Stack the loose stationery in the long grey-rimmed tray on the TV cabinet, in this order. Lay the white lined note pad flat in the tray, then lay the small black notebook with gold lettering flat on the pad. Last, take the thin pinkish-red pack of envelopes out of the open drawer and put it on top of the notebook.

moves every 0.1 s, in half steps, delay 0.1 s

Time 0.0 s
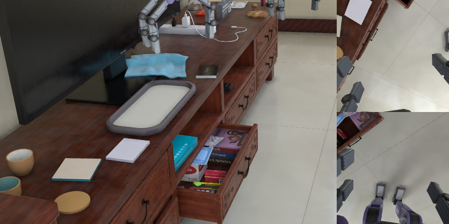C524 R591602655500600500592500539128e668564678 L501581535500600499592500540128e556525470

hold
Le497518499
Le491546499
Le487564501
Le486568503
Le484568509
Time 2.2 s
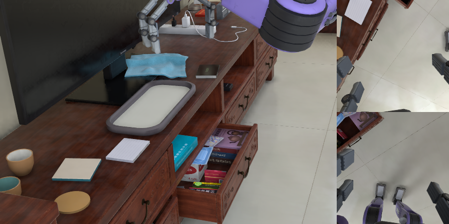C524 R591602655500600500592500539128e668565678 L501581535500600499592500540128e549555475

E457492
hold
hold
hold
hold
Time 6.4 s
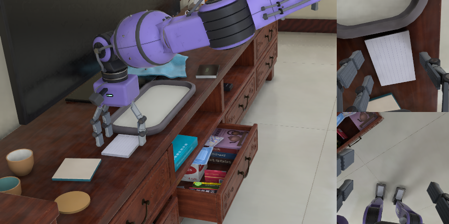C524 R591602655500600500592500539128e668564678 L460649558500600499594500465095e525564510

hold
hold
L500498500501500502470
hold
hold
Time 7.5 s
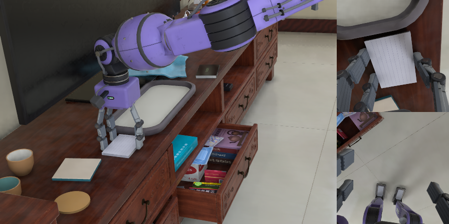C524 R591602655500600500592500539128e668564678 L460650558499600500594501465074e525565510

L499476498
L497458500
L497446500
L498452501
L501468502
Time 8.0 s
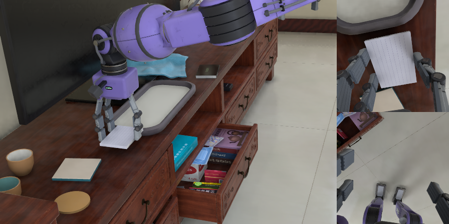C524 R591602655500600500592500539128e668564678 L459642558499600500594501465074e525561508

L500486500
hold
hold
hold
L506500515
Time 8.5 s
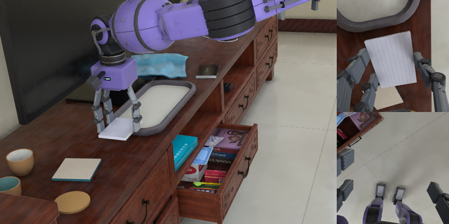C524 R591602655500600500592500539128e668564678 L459638558499600500594501465074e525559507

L512502533
L518504559
L524504578
L527502592e479496547
L527502592502502499500e481496548
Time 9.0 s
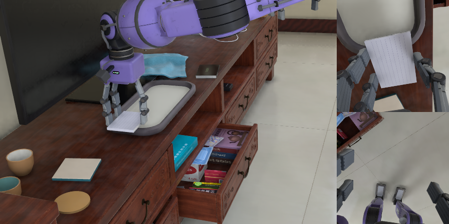C524 R591602655500600500592500539128e668564678 L464639573499600499594501465074e523559512

L528502593
L532504595
L532504595
L531506594500502500500
L529506592
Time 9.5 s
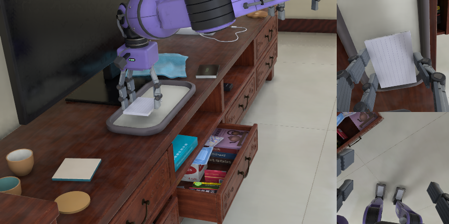C524 R591602655500600500592500539128e668564678 L472640598500600499593500464074e518560527

L525506586
L518502563
L514500539
L508498519
hold
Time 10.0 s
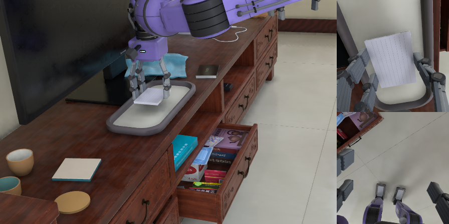C524 R591602655500600500592500539128e668564678 L478641616500600499593500464074e517567541

L500500500
hold
L500502500
R500500500 L500512500
L500522497
L500528497
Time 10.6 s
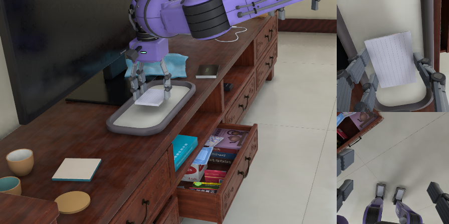C524 R591602655500600500592500539128e668564678 L478643616500600499593500464074e517568542

L499528498501502502500
L500522500
L500516500
L500508500
hold
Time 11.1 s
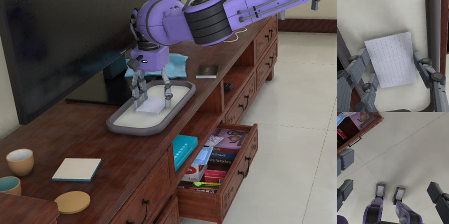C524 R591602655500600500592500539128e668564678 L478648615499600500593501463074e518572542

hold
L500502500500500500515
hold
hold
hold
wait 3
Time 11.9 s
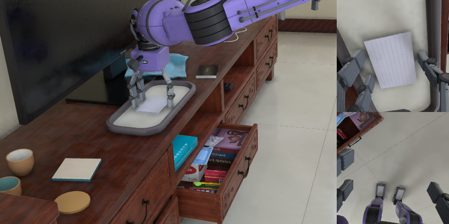C524 R591602655500600500592500539128e668564678 L478649615499600500593501463089e518572542

hold
L502482499
L504464502
L512444516500498500504
L523436532
L535452556499496498500
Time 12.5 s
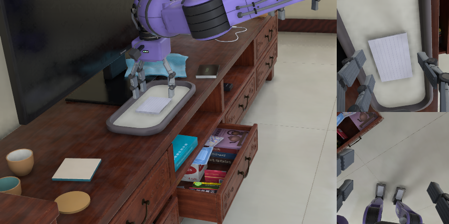C524 R591602655500600500592500539128e668564678 L480640618499600500593501464089e517568542

L547480575499492498500
L554498585500492500497
L552500583500494500500
L553496580502494499500
L553496580502492499500
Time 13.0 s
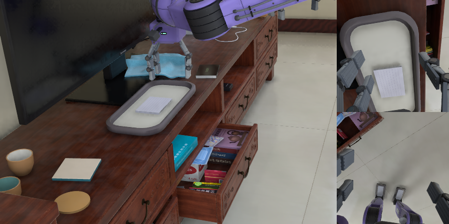C524 R591602655500600500592500539128e668564678 L493635638499600499595500470093e518572556

L552496583500492500500
L552498586500492500500
L555498586500492500500
L560500587500494500500
L560500587501494502500
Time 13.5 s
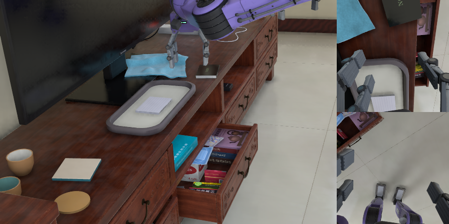C524 R591602655500600500592500539128e668564678 L508634661500600499597500477090e524578576

L558506584503492500500
L551526574502494499500
L541548564500496500500
L525552541
L511540519
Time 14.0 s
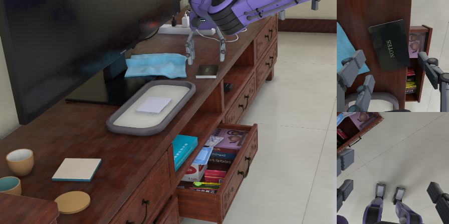C524 R591602656500600500592500539128e668564678 L522641681500600499598499482090e535582597

L502520506
hold
hold
hold
hold
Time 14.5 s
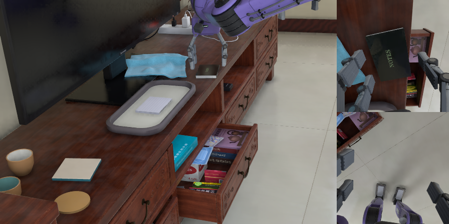C524 R591602656500600500592500539128e668564678 L523645683500600499598500482090e537584599

hold
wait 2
L495510504
L493520507
L496526505500502500500
L500524503
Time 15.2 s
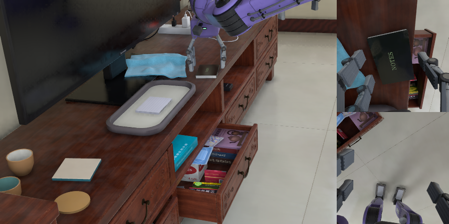C524 R591602656500600500592500539128e668564678 L522648683500600499598500482090e538584600

L498516501
hold
hold
L500498500501500502470
hold
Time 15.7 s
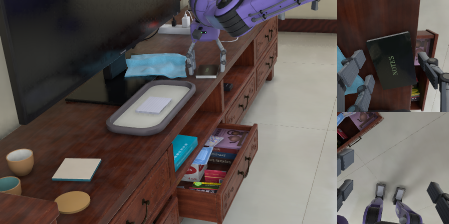C524 R591602655500600500592500539128e668564678 L521650684500600499598500481090e539585601

hold
hold
hold
hold
hold
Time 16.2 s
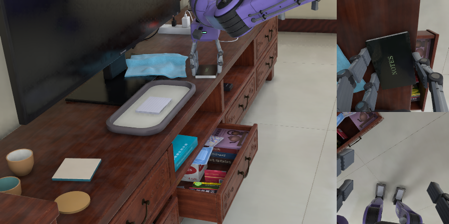C524 R591602655500600500592500539128e668564678 L521650684499600500598501481069e539585601

hold
hold
hold
L501502502
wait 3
L502490499
L502476499
L499456498
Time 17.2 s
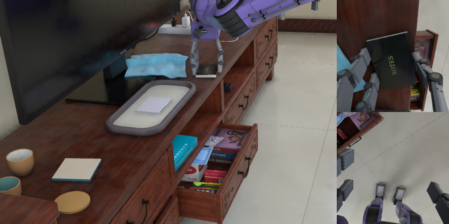C524 R591602656500600500592500539128e668564678 L522649684499600500598501481069e539585601

L502444499
L502452499
L499468498
L499486498
hold
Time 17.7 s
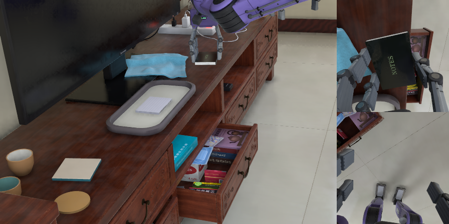C524 R591602655500600500592500539128e668564678 L522638683499600500598501481069e536581600

hold
L489498485
L478496466500502500500
L462500441500506497500
L450502423499508498500e459494426
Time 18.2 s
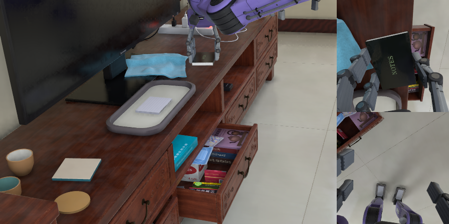C524 R591602655500600500592500539128e668564678 L519637678499600500598501480069e534581596

L441502412500506500500e456488416
L442502406500506500500
L441502404499508498500
L441504404499508498500
L441504407499508498500
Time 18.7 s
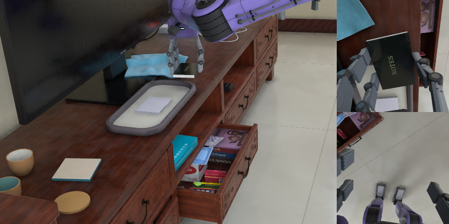C524 R591602655500600500592500539128e668564678 L503638654500600500596500473069e523579573

L441504407498508501500
L440504410498508501500
L441504412499506498500
L444504412499506498500
L452502416498506501500
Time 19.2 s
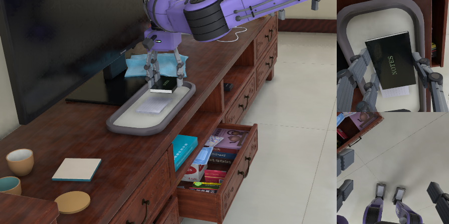C524 R591602655500600500592500539128e668564678 L486639629500600500594500466069e518572552

L462500434498506501500
L473500455
L485502476498502501500
hold
hold
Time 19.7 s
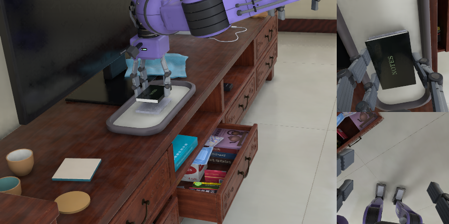C524 R591602655500600500592500539128e668564678 L479640616499600499593500462069e517567541

hold
L500510500
L502522499502500499500
L502528499
L500526500
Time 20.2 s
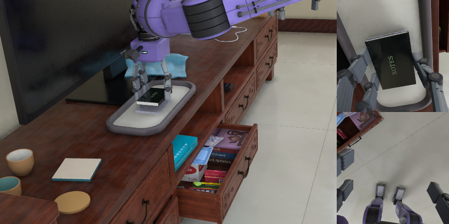C524 R591602655500600500592500539128e668564678 L479643616500600500593500462069e517568541

L500522500
L500516500
L502510499
L502506499
hold
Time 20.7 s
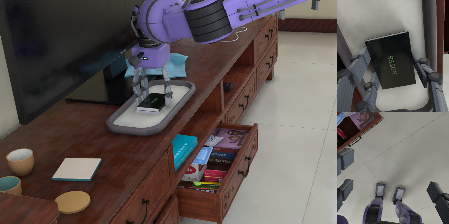C524 R591602655500600500592500539128e668564678 L479647616499600500593501462069e518571542

hold
L502506499500500500515
hold
hold
hold
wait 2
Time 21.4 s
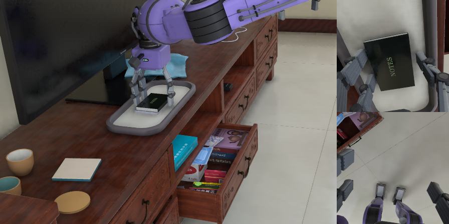C524 R591602655500600500592500539128e668564678 L479647616499600500593501462084e518571542

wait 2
L499482498
L502460499500498500460
L516442498500490500460
L530436498503480500460
L546456496503472500500
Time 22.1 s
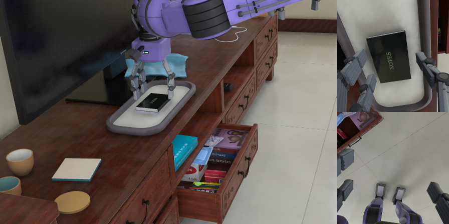C524 R591602655500600500592500539128e668564678 L480640615499600500594501465084e517566540

L560482494504464499500e502476464
L563496494506462501460
L563498494506462501472
L559500492504462499500
L557504491504462499500
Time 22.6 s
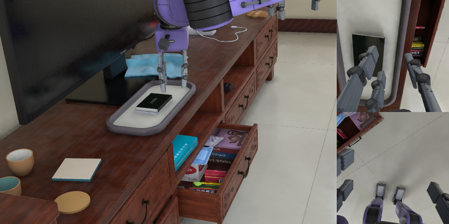C524 R591602655500600500592500539128e668564678 L495634614496600504600504497044e518560530

L556504492506464501500
L556502492506464501500
L556504492503462500500
L555510495503462500500
L554516496506462501500
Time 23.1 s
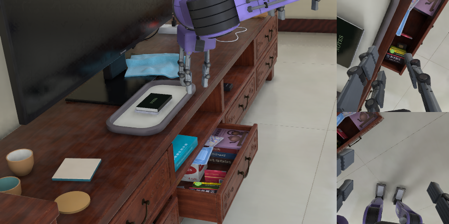C524 R591602655500600500592500539128e668564678 L511634612493599507594505533043e520562523

L548518498506462501500
L542526500506462501500
L534536500504464502500
L527548500504464502500
L520560500506462501500
